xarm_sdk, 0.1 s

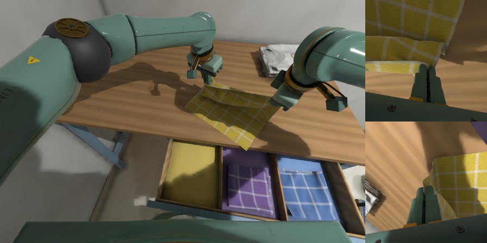R 470 -290 926, 29 -18 -94, -71 62 -34, 2. L 619 -97 877, 15 -26 -95, 65 75 -10, 2. Base. Head 0 57. Camera 172 0 1274, 54 0 -84, 0 -100 0
right.set_servo_cartesian([470.1, -289.5, 926.4, -160.0, 2.8, -129.8])
right.set_gripper_position(14)
left.set_servo_cartesian([618.8, -97.4, 877.4, -174.1, 16.4, 140.7])
left.set_gripper_position(16)
base.move(0.0, 0.0, 0.0)
head.move(-0.1, 57.1)

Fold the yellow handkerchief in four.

right.set_servo_cartesian([457.4, -280.5, 922.1, -159.4, 2.8, -129.9])
right.set_gripper_position(0)
left.set_servo_cartesian([604.8, -87.2, 874.6, -175.2, 13.0, 140.1])
left.set_gripper_position(0)
base.move(0.0, 0.1, 0.0)
